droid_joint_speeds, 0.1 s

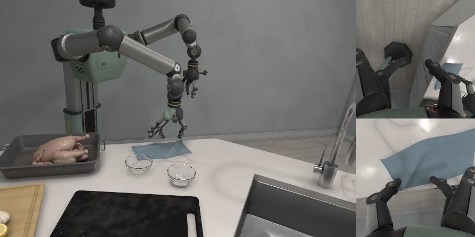R joints 108 12 -128 78 -60 24 -64, 613 -114 78, -1 0 -100, -77 -64 1, 62, tips 0 -41 145, 23 101 130, 0 39 146, -23 101 130. L joints 123 32 -121 101 -73 24 -63, 543 196 202, 0 1 -100, 79 -61 0, 40, tips 0 30 145, 23 -103 129, 0 -28 147, -23 -102 129. Torso joints 814. Camera 1136 -1055 593, -43 82 -37, 87 49 7

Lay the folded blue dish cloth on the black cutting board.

[-0.09, 0.14, 0.17, 0.09, -0.14, -0.16, -0.63, 0.51, 0.000, 0.000, 0.000, 0.000, 0.000, 0.000, 0.000, 0.000, 0.000, 0.000, 0.000, 0.000, -0.02, 0.00, -0.01, 0.00, 0.01, -0.01, 0.00, 0.68, 0.000, 0.000, 0.000, 0.000, 0.000, 0.000, 0.000, 0.000, 0.000, 0.000, 0.000, 0.000, 0.008]
